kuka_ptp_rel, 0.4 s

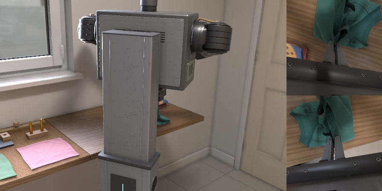R joints 77 -11 -113 90 -66 -35 127, 450 86 113, 36 13 -92, 84 -48 26, 5. L joints 82 33 -116 102 -44 -15 33, 503 180 111, 14 -24 -96, -84 48 -25, 6. Torso joints 854. Base. Camera -1082 -406 697, 89 33 -31, 35 -93 3

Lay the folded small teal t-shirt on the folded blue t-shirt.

R: PTP_REL {A1 -2.88, A2 -3.40, A3 -2.43, A4 -2.52, A5 -0.72, A6 -3.31, A7 1.78}
R: GRIP(6.2)
L: PTP_REL {A1 -2.61, A2 2.73, A3 -2.04, A4 2.33, A5 5.64, A6 -4.54, A7 -3.48}
L: GRIP(6.3)
